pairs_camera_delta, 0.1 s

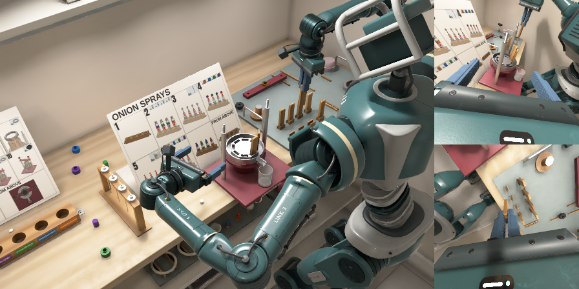R 277 -186 1438, 1 73 69, -41 -62 66, 7. L -35 39 1236, 58 -39 72, 81 37 -45, 109. Base. Camera 1057, -3 -74 -67

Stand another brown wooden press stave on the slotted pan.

R: position x=-28 y=+11 z=-33 rotation rx=+0.1 ry=+3.7 rz=+3.3 grip=-1 | L: position x=+0 y=+0 z=+0 | base forward=+0 left=+0 turn_left=+0.0
